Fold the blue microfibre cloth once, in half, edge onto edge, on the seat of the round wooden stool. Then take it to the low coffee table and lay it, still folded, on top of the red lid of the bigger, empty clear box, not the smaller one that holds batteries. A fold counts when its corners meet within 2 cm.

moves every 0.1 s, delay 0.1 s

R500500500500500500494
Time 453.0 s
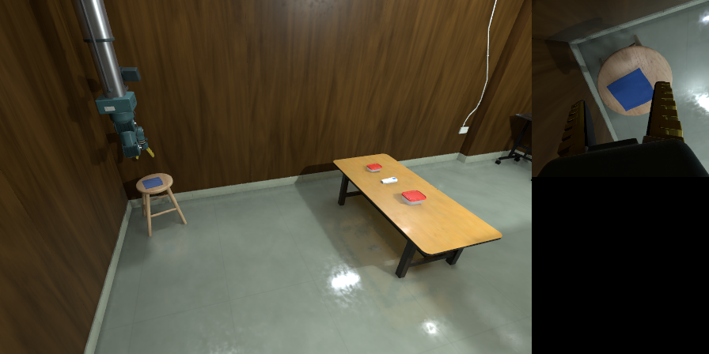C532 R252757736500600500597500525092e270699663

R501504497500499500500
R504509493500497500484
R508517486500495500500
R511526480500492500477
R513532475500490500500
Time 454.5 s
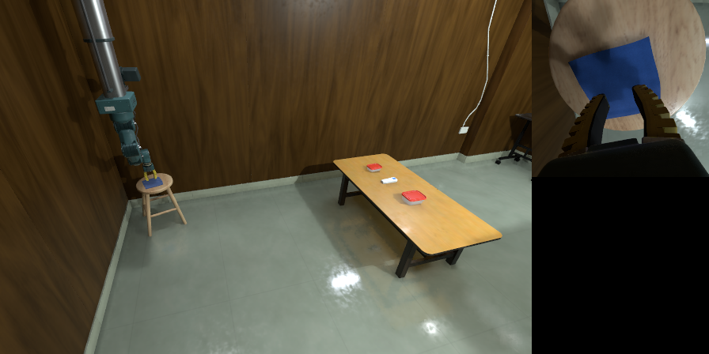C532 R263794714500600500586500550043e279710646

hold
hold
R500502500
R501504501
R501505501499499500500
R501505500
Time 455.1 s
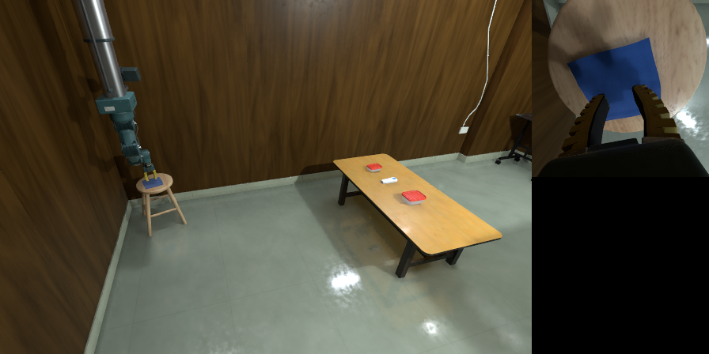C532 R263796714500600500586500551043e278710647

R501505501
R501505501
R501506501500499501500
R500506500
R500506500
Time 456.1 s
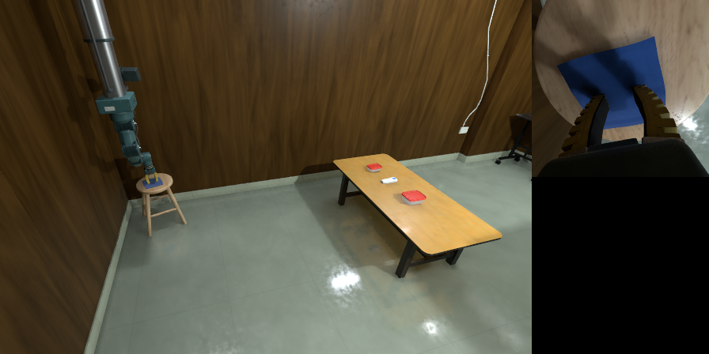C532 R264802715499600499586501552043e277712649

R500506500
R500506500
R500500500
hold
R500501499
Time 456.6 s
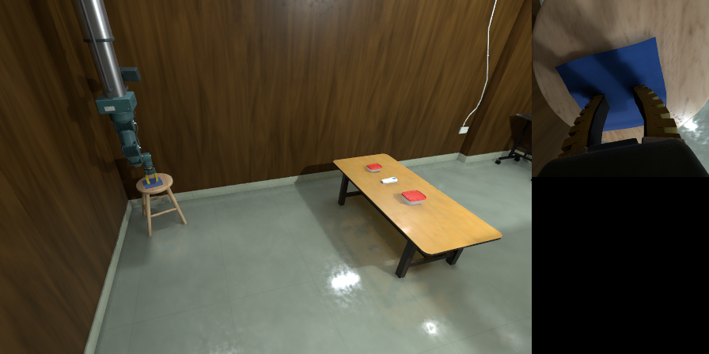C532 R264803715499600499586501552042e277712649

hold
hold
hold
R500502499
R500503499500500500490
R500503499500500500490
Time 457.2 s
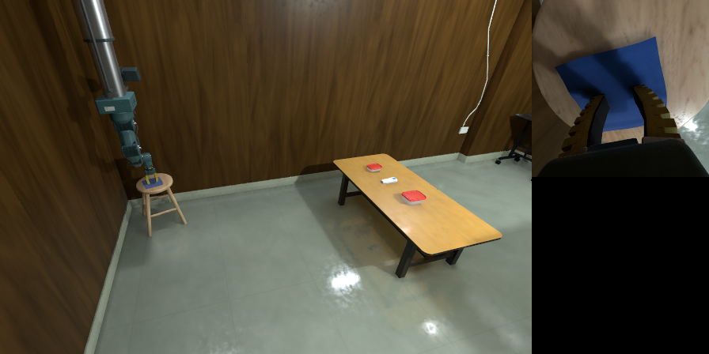C532 R264803715499600500586501552040e277712649

R500504499500500500490
R501504499500500500490
R501504498500500500490
R500504498500500500490
hold
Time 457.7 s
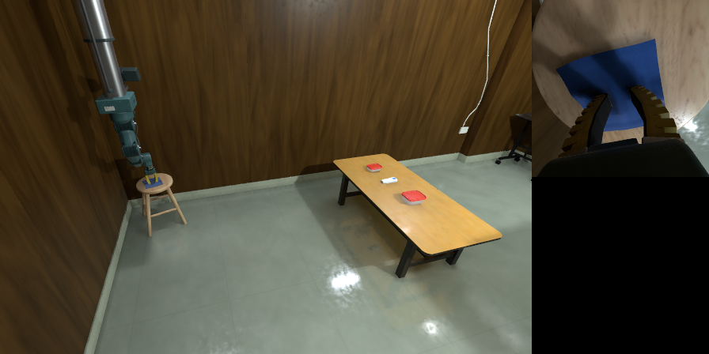C532 R263803715499600500586500552028e277712649

R500504498499500500490
R501504498499500500490
R501503498500500500490
R501503498500500500491
R500503498499500500492
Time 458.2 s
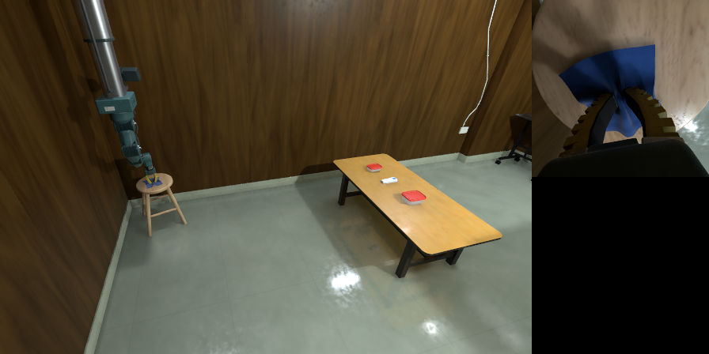C532 R264803715499600500586500552011e277712649

R500502499499500500494
R500502499500500500495
hold
hold
hold
R501495499501500497500
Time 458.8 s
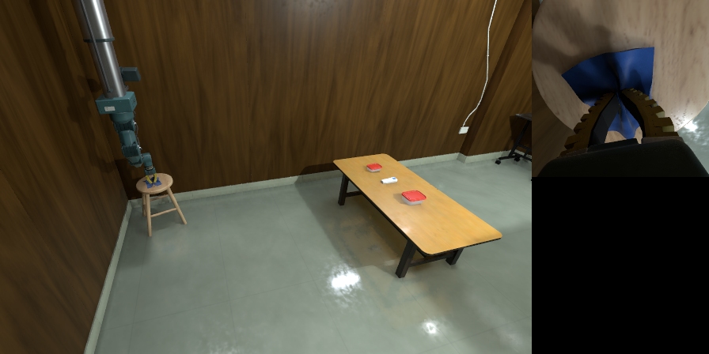C532 R264803715499600500586500552005e277712649

R503486500503500495500
R505477502504500493500
R507471505505501491500
R511471509507500488500
R515476510509500486500
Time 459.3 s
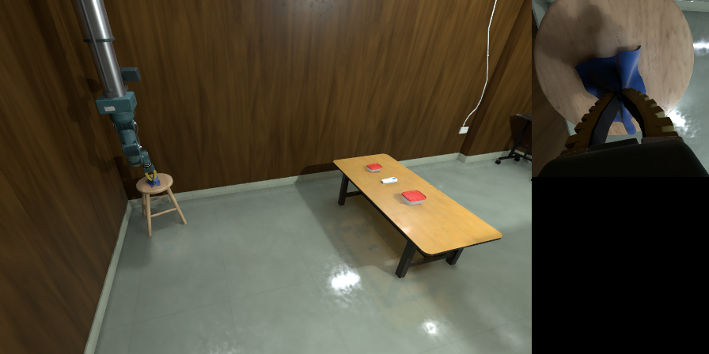C532 R266793716512599507585486551005e279710644

R512488506509500485500
R504499502508500486500
R493510497506500489500
R485517492504500493500
R483519490502500497500
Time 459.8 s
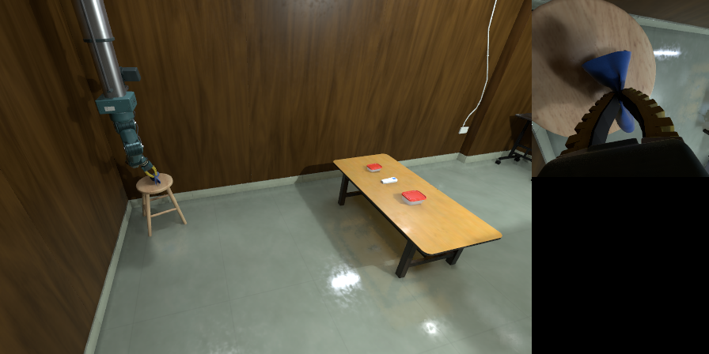C532 R268791717534592520579460547004e279712644

R483517489501500499500
R482514489
R482511489
R482508489
R483506489
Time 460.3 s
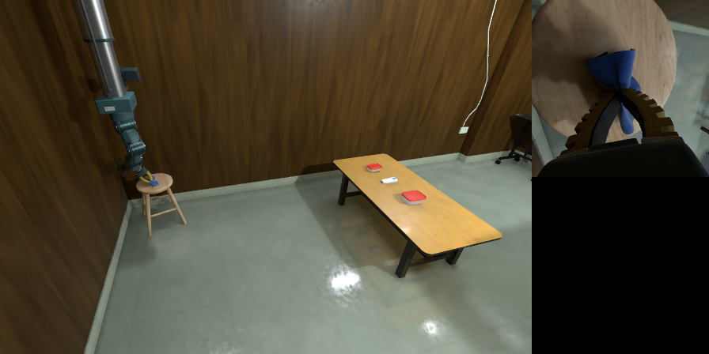C532 R258799711537590522578457547004e276714645

R484504491
R486503492500500501538
R492502495
hold
hold
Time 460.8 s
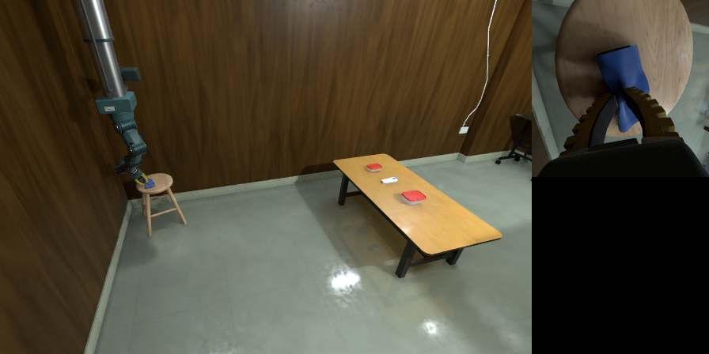C532 R252800707536591522578458546032e275714645

hold
hold
R500499500499500500500
R499495500497500504500
R497490499495500508500
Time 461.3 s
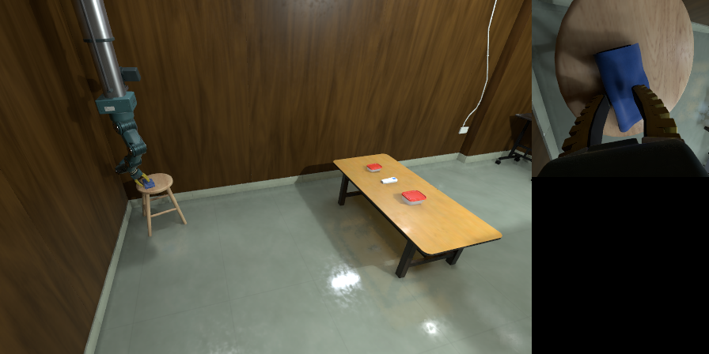C532 R251800707535591521578459547041e275714645

R498488498494500510500
R498489498495500509500
R498493500497500505500
hold
hold
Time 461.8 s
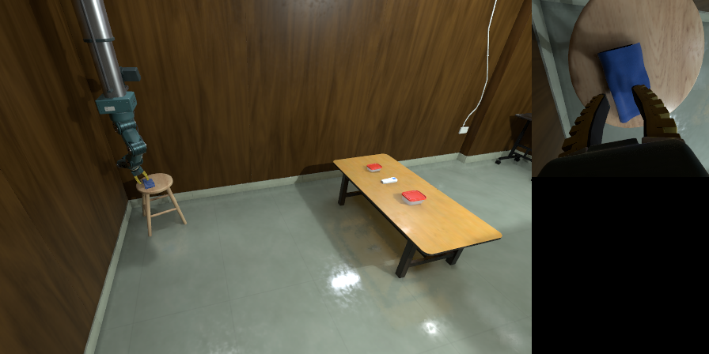C532 R250795707522597513583474550041e278712643

hold
hold
hold
R507500502
R516500505
R526500509500501500500
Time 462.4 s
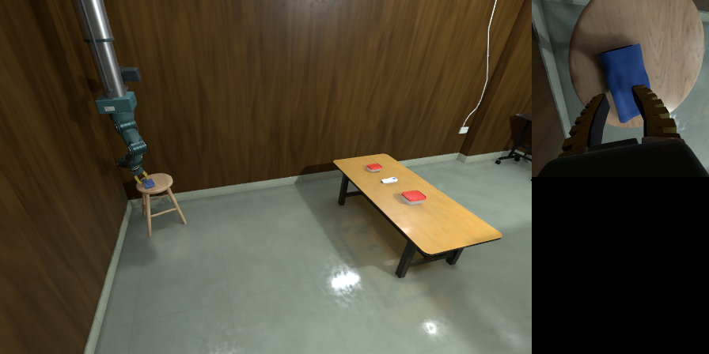C532 R252795707522597513583474550041e279712643

R532499512
R536499514500501500500
R538500513500501500500
R536501513
R532502512
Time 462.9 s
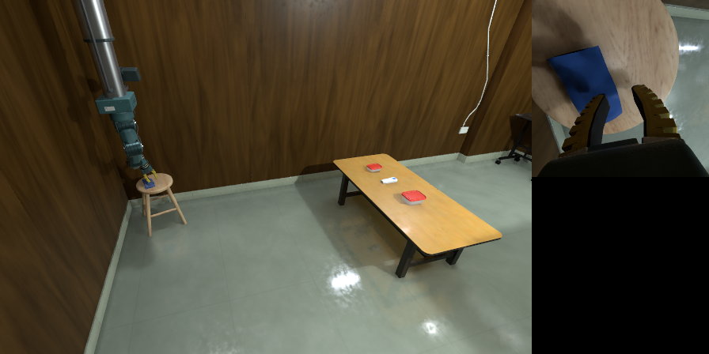C532 R271795714521597512584475548041e281712641

R522507508501501499500
R512512505
R504515501
R500513500
R497508498
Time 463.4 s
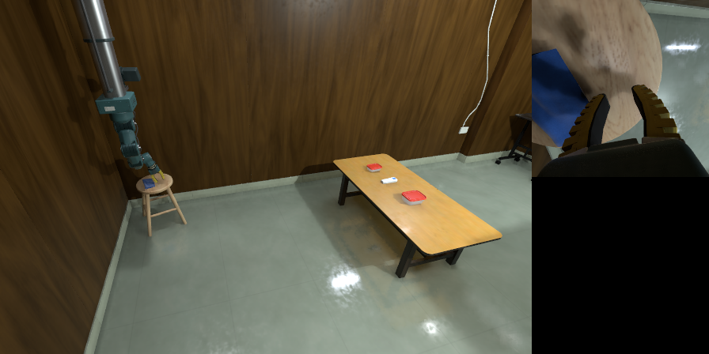C532 R279800717522597512584475548041e280714644

R494503497500500500500
R493501496
R494500496e500497499
R495500496
R496499497
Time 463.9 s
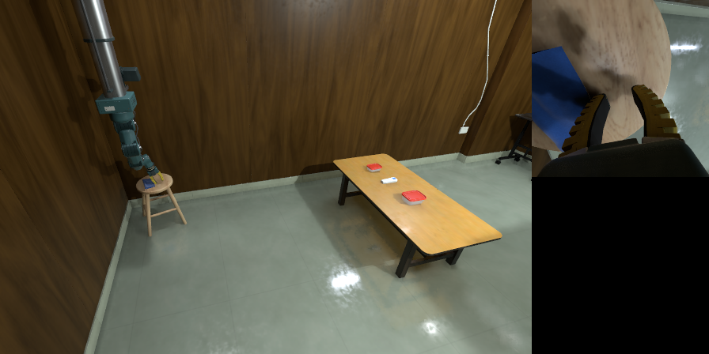C532 R276802715522597513584474548041e280713643

R498493499
R498485500
R491484498
R481487494
R469493490
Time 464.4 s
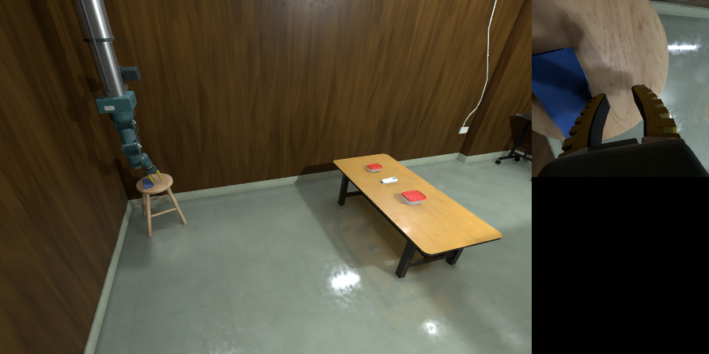C532 R273796714522597513584474548041e281711641

R462498487
R460500486
R462501487
R471501490
R481501494
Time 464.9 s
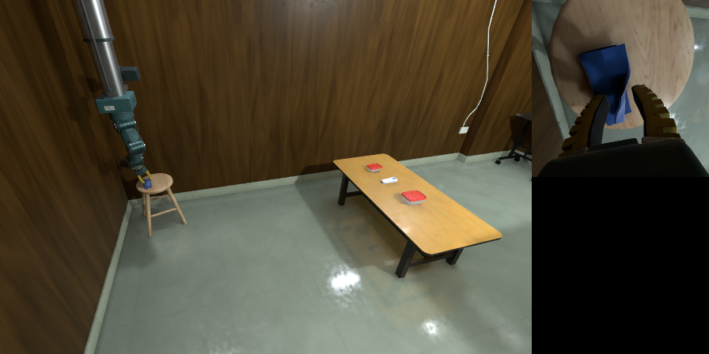C532 R253795707523596513584474548041e279712643

R491501497
R497500499
hold
hold
R500506501500501500503
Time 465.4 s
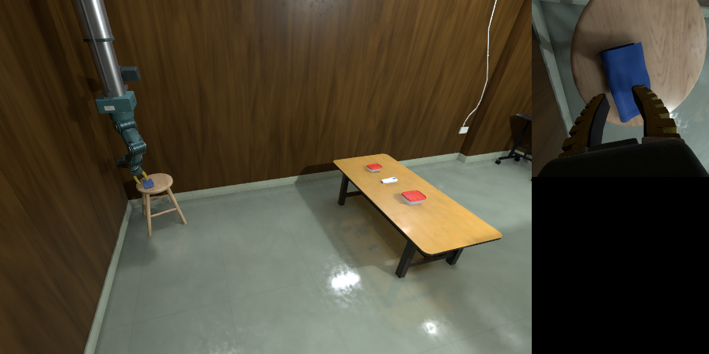C532 R250795706522597513584474548041e278712643

R500512502500502500507
R500515502500502500500
R501513502500502501460
R504509503500501500460
R507506504500500500460
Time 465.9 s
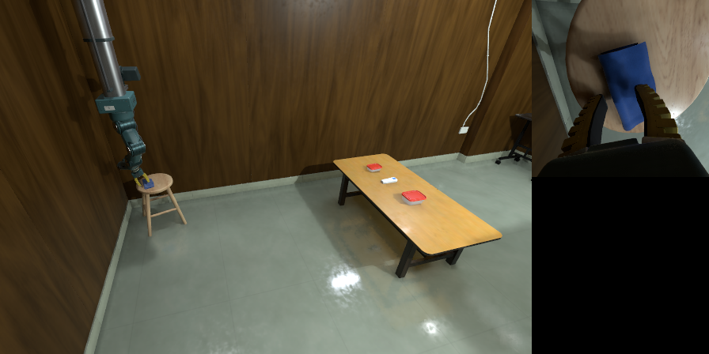C532 R250801707523597512586475545043e276713646

R509504505500500500463
R509503504
R506502502
hold
hold
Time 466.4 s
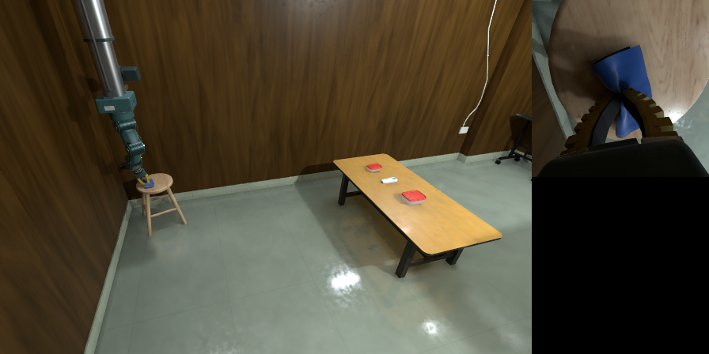C532 R253803709523597512586475545002e276714646

hold
hold
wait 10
R502495501499500503500
R503488501497500507500
R505480502495500510500
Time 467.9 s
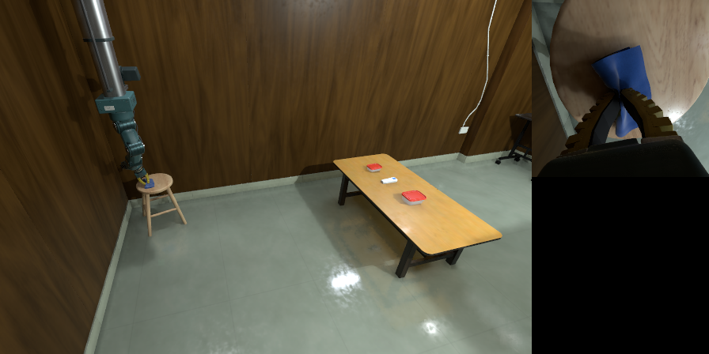C532 R254799709516598509587482546002e278713645

R505473503493500513500
R503471503493502513500
R502472502495505511500
R500474500497510509500
R499475499498514507500
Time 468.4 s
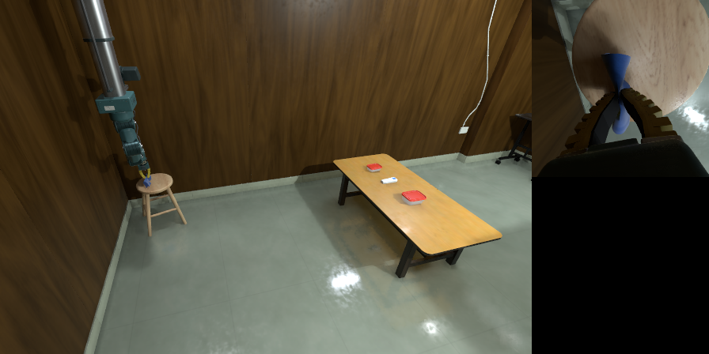C532 R256785710496600501592503539002e281708641

R498475499498516506500
R497474499499516506500
R497475499499516507500
R498475499499516507500
R498475500499516506500
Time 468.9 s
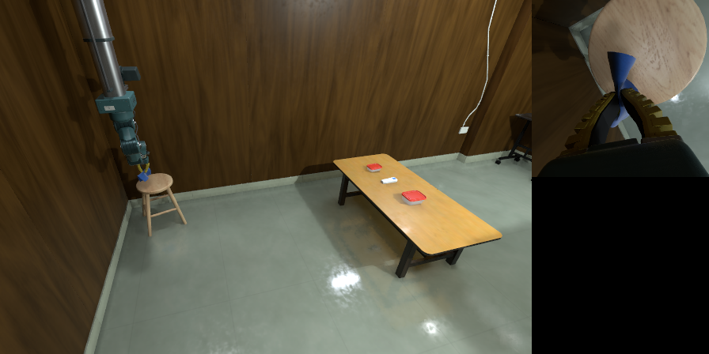C532 R255771710484599502598516510002e283705637

R497475499499515506500
R497475499499515506500
R497475499499515506500e503498491
R497477499499515506500e503501492
R497479499499513506500
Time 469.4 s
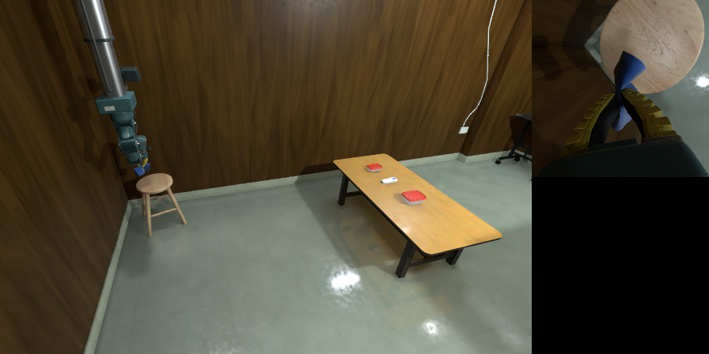C532 R253758709474596507595527482002e285703632

R498484500499510504500
R499490500500506503500
R500495500500503502500
hold
hold
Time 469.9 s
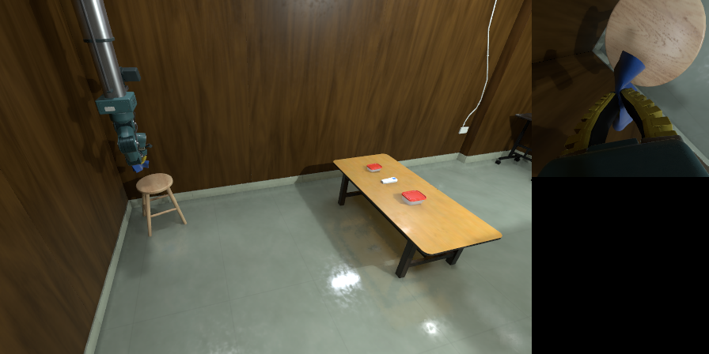C532 R253753709470595510591531472002e286702630

hold
hold
hold
hold
hold
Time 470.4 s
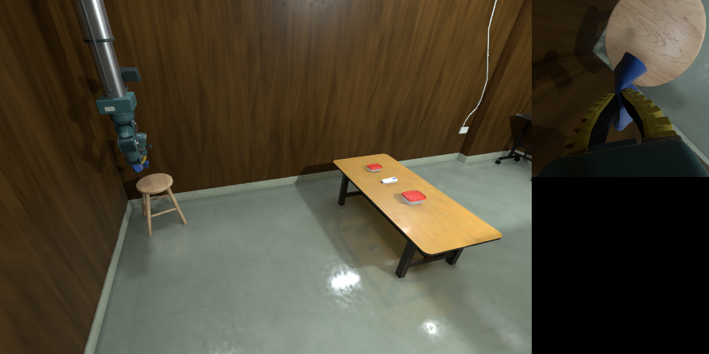C532 R252753709470595509591531472002e286702630

hold
hold
hold
hold
hold
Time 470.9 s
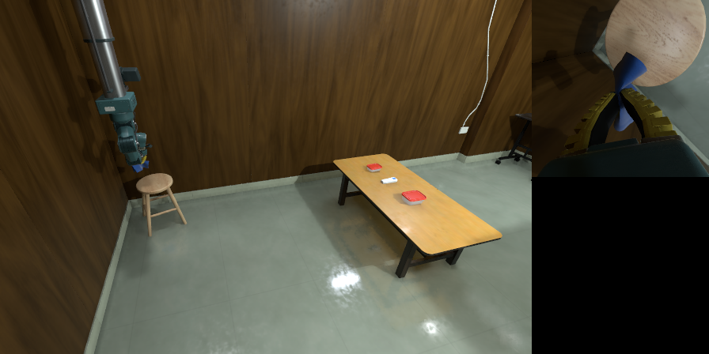C532 R252753709470595509591531472002e286702630

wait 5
B500497497
B500494492
B500490488
B500486484
R500500500 B501483481
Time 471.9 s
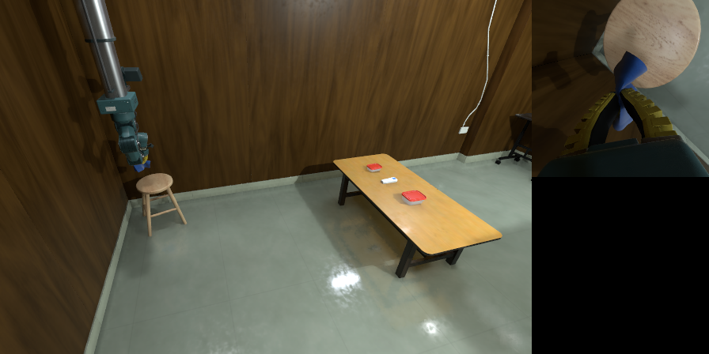C532 R258753711470595510590531469002e289702631

B501479477
B501475473
B502472469
B503468465
B504464462
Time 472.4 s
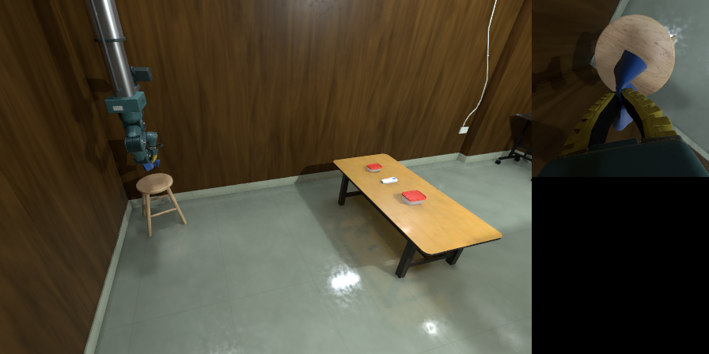C532 R277753716471595513586531460002e302702634

B506460459
B508457456
B510453453
B512450450
B515447448
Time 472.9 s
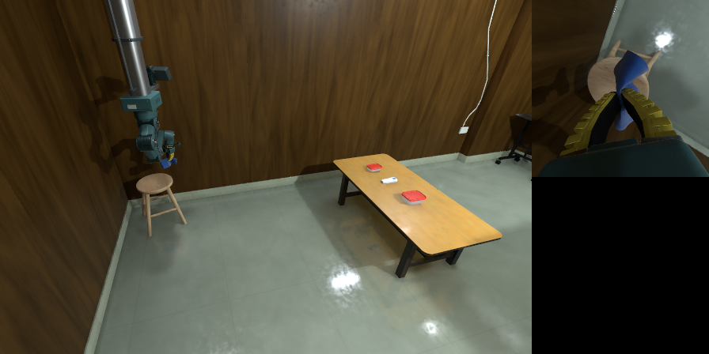C532 R312753725474595518578532447002e324702640

B519445446
B522442443
B525440441
B529439440
B533439439
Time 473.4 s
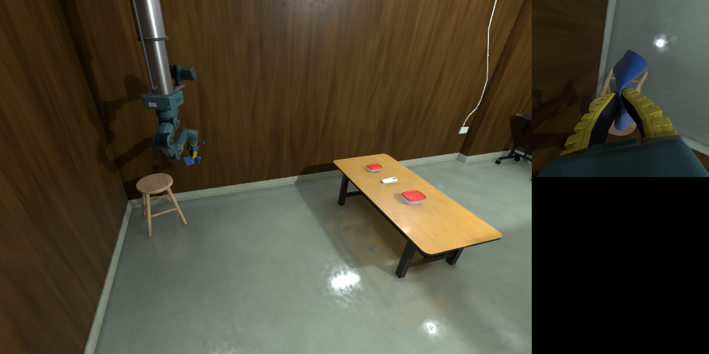C532 R361753733478595523565531431002e355702649

B537439438
B540439438
B544440437
B547442436
B549444436
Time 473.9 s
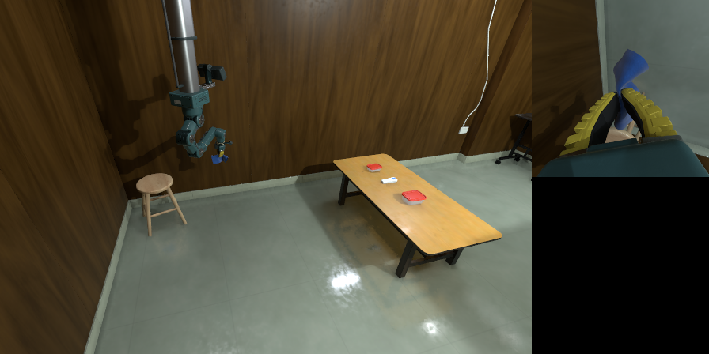C532 R422753740485595528545532416002e391702660

B552447437
B554451438
B555455439
B555458440
B555461441
